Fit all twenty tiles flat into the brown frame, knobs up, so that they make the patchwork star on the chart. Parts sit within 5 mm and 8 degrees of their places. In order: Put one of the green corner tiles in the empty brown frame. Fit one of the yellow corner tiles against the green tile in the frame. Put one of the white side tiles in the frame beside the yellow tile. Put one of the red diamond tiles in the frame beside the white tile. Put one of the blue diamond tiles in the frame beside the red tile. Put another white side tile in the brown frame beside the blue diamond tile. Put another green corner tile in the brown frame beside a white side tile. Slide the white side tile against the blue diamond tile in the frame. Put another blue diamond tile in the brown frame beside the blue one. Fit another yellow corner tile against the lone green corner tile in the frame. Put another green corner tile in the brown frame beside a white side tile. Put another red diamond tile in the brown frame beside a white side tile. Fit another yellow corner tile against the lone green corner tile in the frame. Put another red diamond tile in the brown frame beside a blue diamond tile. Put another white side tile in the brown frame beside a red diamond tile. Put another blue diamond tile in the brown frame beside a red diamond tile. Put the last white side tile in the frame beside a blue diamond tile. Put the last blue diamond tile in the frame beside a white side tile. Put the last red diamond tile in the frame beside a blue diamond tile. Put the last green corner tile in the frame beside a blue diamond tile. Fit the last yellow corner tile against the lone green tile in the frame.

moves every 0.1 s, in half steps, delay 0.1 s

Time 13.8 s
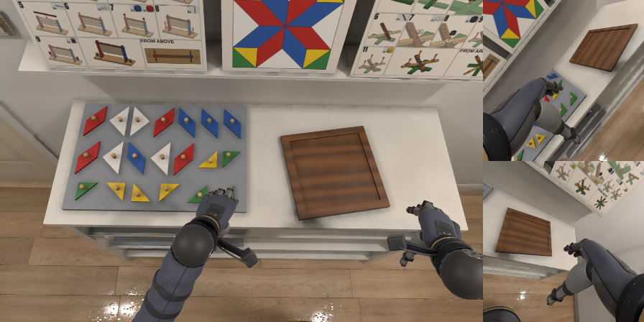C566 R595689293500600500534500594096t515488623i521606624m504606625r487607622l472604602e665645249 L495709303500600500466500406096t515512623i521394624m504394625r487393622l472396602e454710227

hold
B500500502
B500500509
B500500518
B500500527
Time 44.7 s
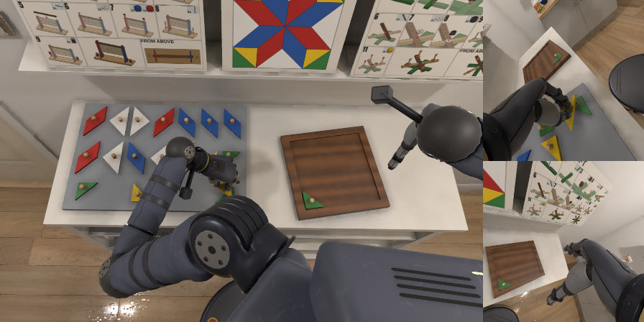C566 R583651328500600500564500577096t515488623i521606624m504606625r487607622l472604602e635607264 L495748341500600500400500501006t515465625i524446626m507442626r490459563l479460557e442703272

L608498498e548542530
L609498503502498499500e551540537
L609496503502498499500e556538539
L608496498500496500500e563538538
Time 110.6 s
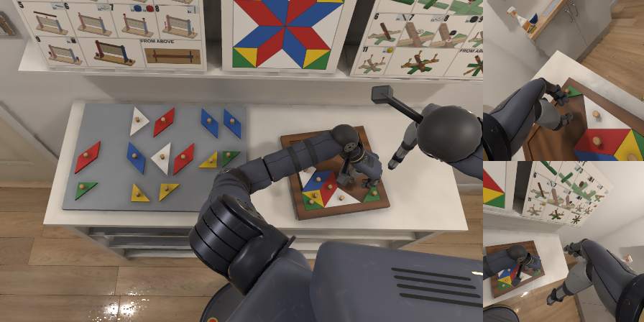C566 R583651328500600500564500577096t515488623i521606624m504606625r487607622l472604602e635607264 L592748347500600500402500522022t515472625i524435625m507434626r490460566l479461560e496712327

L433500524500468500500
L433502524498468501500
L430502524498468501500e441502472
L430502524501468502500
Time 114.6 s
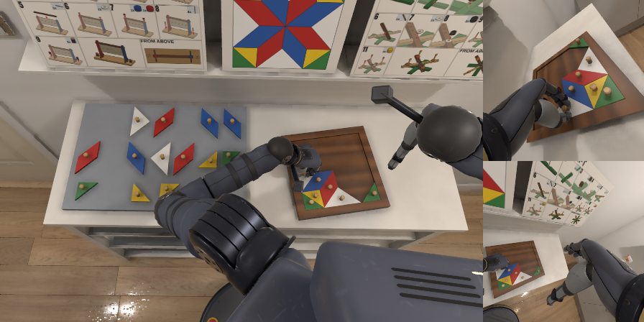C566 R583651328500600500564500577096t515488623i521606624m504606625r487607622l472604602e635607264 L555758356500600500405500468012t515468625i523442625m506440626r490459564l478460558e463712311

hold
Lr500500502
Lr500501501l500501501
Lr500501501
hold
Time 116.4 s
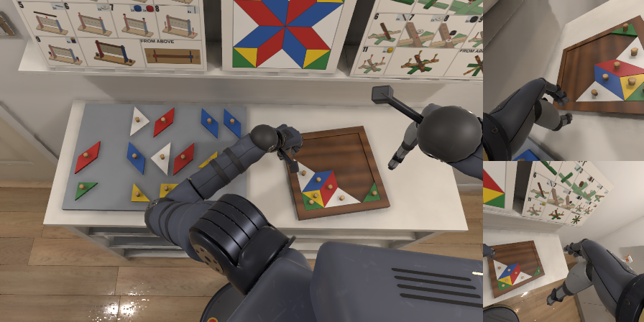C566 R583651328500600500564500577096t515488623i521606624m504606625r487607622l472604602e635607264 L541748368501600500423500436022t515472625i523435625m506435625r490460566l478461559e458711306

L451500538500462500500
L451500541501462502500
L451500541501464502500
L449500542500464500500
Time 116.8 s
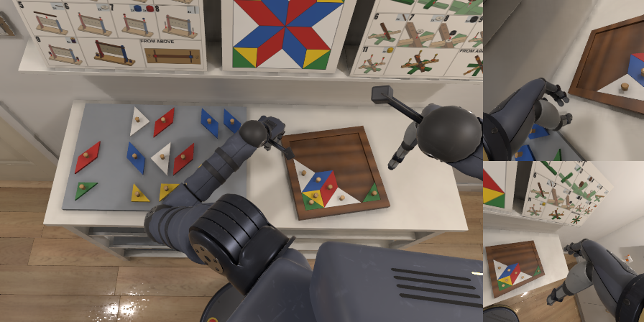C566 R583651328500600500564500577096t515488623i521606624m504606625r487607622l472604602e635607264 L528748378500600500448500415022t515472625i523435625m506435625r490460566l478461559e459713302

L448498543500462500500
L445498543501462502500
L445498543500462503500
L446498542498462501500
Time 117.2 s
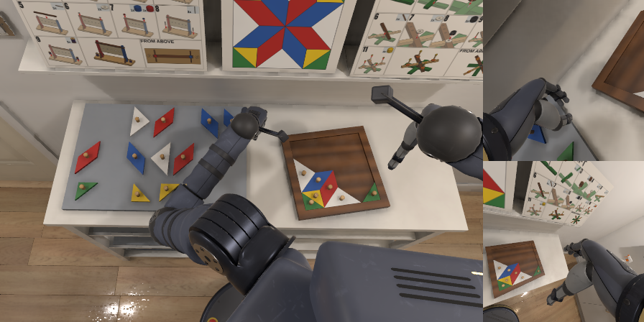C566 R583651328500600500564500577096t515488623i521606624m504606625r487607622l472604602e635607264 L516748388501600500474500403022t515472625i523435625m506435625r490460566l478461559e461714302

L451498541500464500500
L454504538501466502500
L455510534501470502500
L463512527501476502500
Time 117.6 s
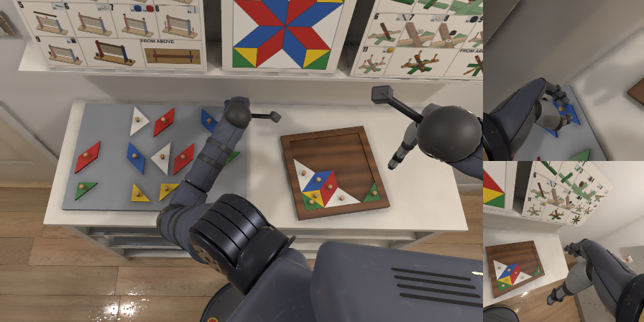C566 R583651328500600500564500577096t515488623i521606624m504606625r487607622l472604602e635607264 L504748397500600500502499400022t515472625i523435625m506435625r490460566l478461559e466716304

L473510521501482502500
L486508512500488500500
L494508505
L498506501501498502500
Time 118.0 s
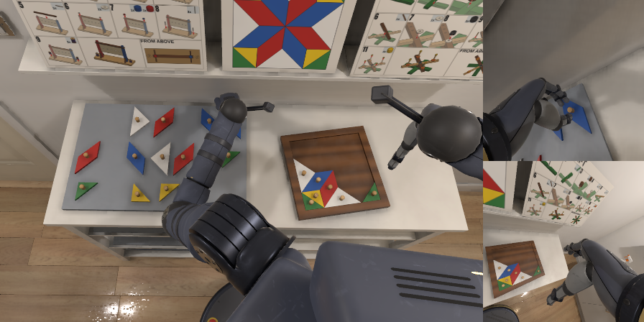C566 R583651328500600500564500577096t515488623i521606624m504606625r487607622l472604602e635607264 L498750402500600500517500401022t515472625i523435625m506435625r490460566l478461559e468716306

L500504500
hold
hold
L502500499
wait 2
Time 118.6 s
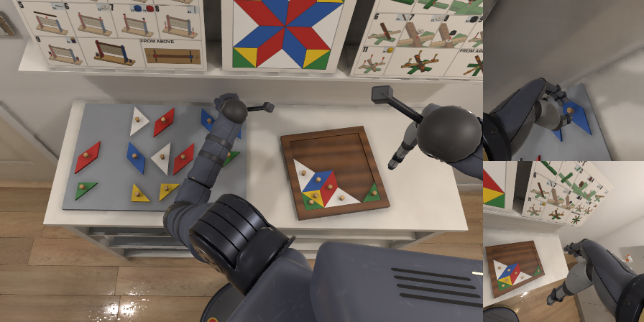C566 R583651328500600500564500577096t515488623i521606624m504606625r487607622l472604602e635607264 L498751402500600500518500402022t515472625i523435625m506435625r490460566l478461559e469717306

hold
L500514500
L501526502t500495500i500504500m500504500
L503526500t500494500i500505500m500505500
L500520500i500505500m500505500
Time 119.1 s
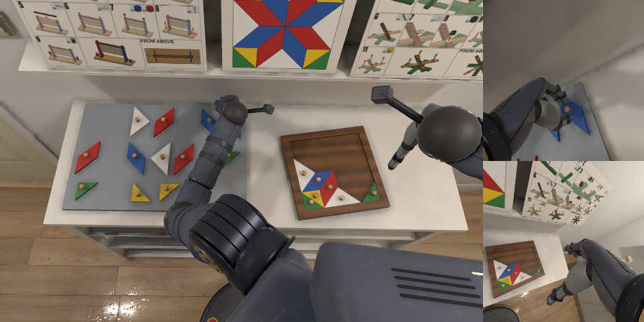C566 R583651328500600500564500577096t515488623i521606624m504606625r487607622l472604602e635607264 L498754402500600500518500402021t515471625i524436626m506436625r490460566l478461559e469717305

L500512500t500495500i500506500m500505500
Lt500495500i500506500m500505500
Lt500495500i500506500m500506500
Lt500500499i500506499m500500499
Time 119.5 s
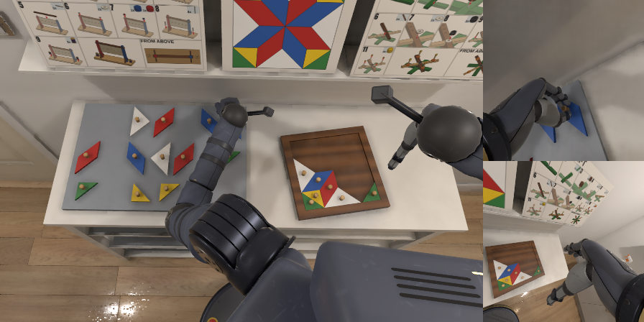C566 R583651328500600500564500577096t515488623i521606624m504606625r487607622l472604602e635607264 L498757403500600500518500402008t515465625i524443626m506442626r490460566l478461559e470717305

Lt500496498i500501499m500503498
Lt500495498r500500498l501500499
L499498498l501499498
L500490497r500499498
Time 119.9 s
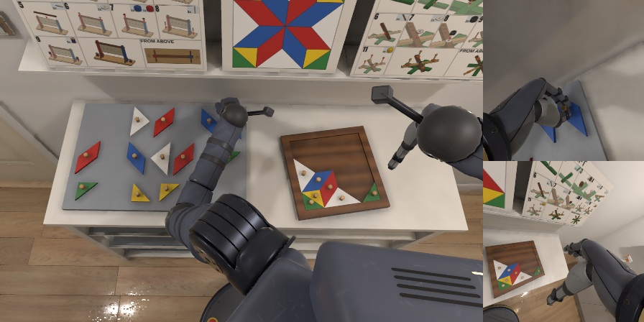C566 R583651328500600500564500577096t515488623i521606624m504606625r487607622l472604602e635607264 L498757403500600500518500402006t515465624i524446625m506442626r490460565l479461559e470717305

L500480497r500499498l500499498
L500472500
L501466502500502500500
L507466499500508500500
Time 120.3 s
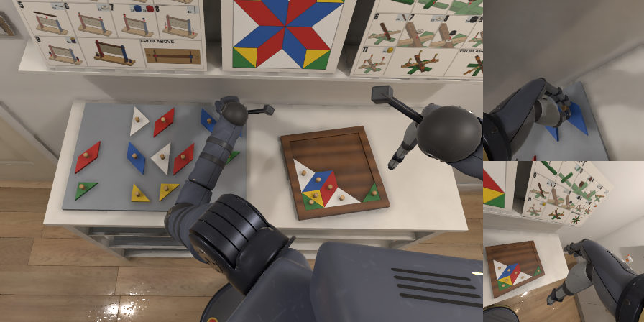C566 R583651328500600500564500577096t515488623i521606624m504606625r487607622l472604602e635607264 L498754402500600500518500402006t515464624i524445625m506442626r490459563l479460557e469717305

L513474494499514498500
L521486487500520500500
L528494483500528500500
L534498481500534500500
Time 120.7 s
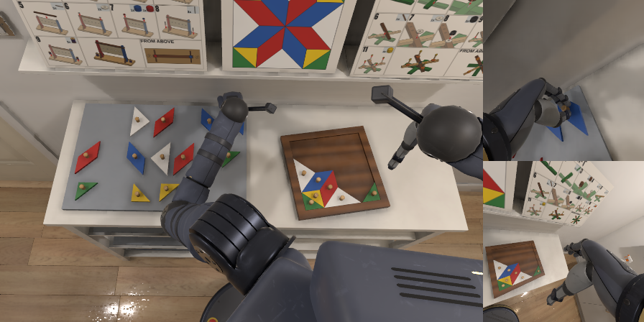C566 R583651328500600500564500577096t515488623i521606624m504606625r487607622l472604602e635607264 L501748401500600500508500400006t515464624i524445625m506442626r490459563l479460557e467716306

L537500478500536500500
L541500477499536498500
L541500477499536498500
L540500476500538500500
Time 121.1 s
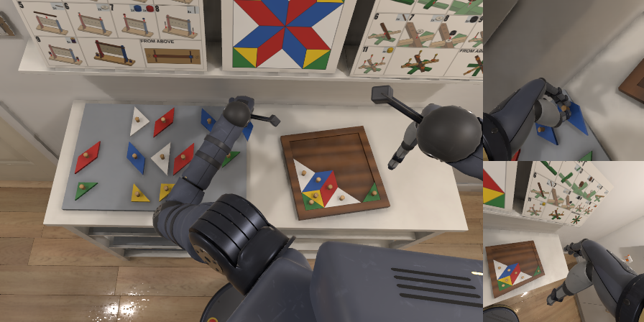C566 R583651328500600500564500577096t515488623i521606624m504606625r487607622l472604602e635607264 L509748396500600500481500402006t515464624i524445625m506442626r490459563l479460557e462714305

L538500474500538500500
L541502474499538498500
L541502477500536497500
L541502477500536500500
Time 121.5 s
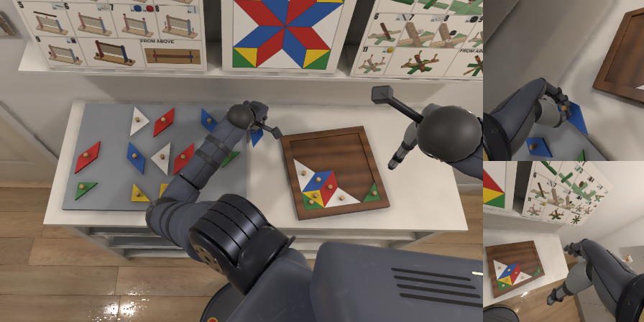C566 R583651328500600500564500577096t515488623i521606624m504606625r487607622l472604602e635607264 L519748391500600500453500412006t515464624i524445625m506442626r490459563l479460557e459711307

L541500477500538500500
L540500478499538498500
L540500478499536498500
L540498478500536500500
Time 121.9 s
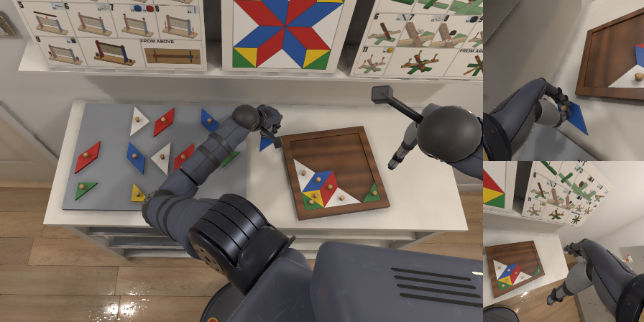C566 R583651328500600500564500577096t515488623i521606624m504606625r487607622l472604602e635607264 L528749386500600500430500429006t515464624i524445625m506442626r490459563l479460557e457708311

L540496478502538499500
L540498476499538498500
L541500474499536498500
L541502477500536500500
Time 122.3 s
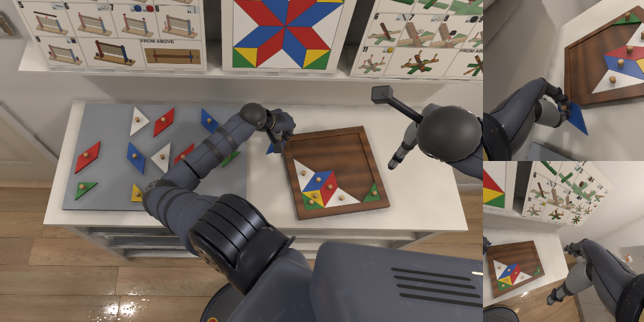C566 R583651328500600500564500577096t515488623i521606624m504606625r487607622l472604602e635607264 L537748381500600500412500452006t515464624i524445625m506442626r490459563l479460557e457706317

L540502478500538500500
L540500478499538498500
L540500478499536498500
L538500477500536500500
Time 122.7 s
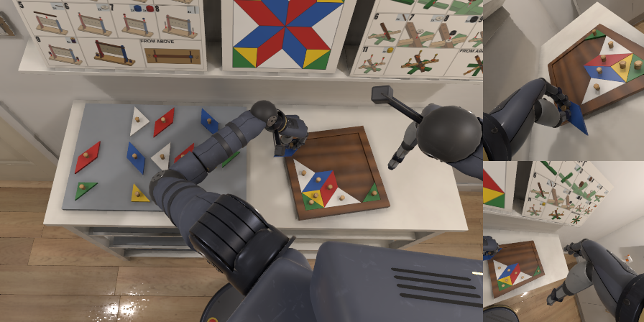C566 R583651328500600500564500577096t515488623i521606624m504606625r487607622l472604602e635607264 L546749376500600500402500479006t515464624i524445625m506442626r490459563l479460557e461705323

L538500477500538500500
L540498476500538500500
L541498474499536498500
L541498474499536498500
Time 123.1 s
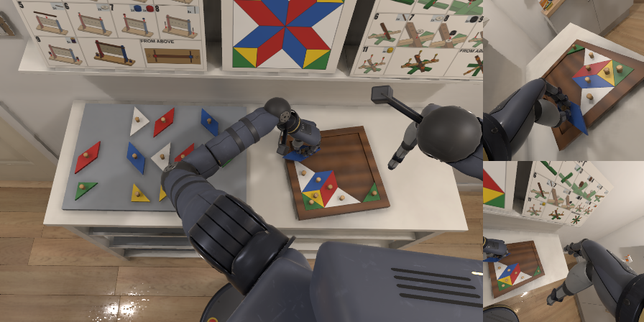C566 R583651328500600500564500577096t515488623i521606624m504606625r487607622l472604602e635607264 L554749370499600500400499508006t515464624i524445625m506442626r490459563l479460557e468704328

L541496477500538500500
L540498476500538500500
L538500474500536500500
L540500476500536500500
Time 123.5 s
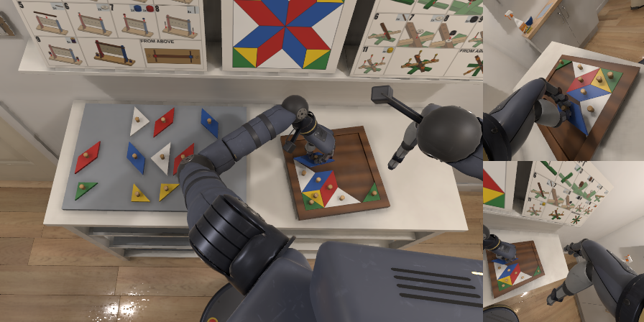C566 R583651328500600500564500577096t515488623i521606624m504606625r487607622l472604602e635607264 L564748365500600500407500536006t515464624i524445625m506442626r490459563l479460557e478705333

L540500478500538500500
L540502476500538500500
L540500476500536500500
L540498476500536500500
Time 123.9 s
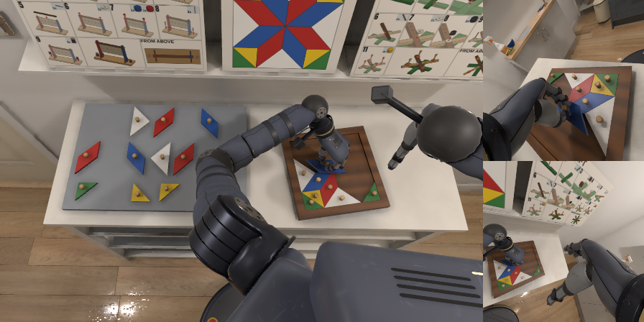C566 R583651328500600500564500577096t515488623i521606624m504606625r487607622l472604602e635607264 L572749360500600500421500561006t515464624i524445625m506442626r490459563l479460557e489704336

L538498474500538500500
L538498474500538500500
L538500477500536500500
L538498480500532500500
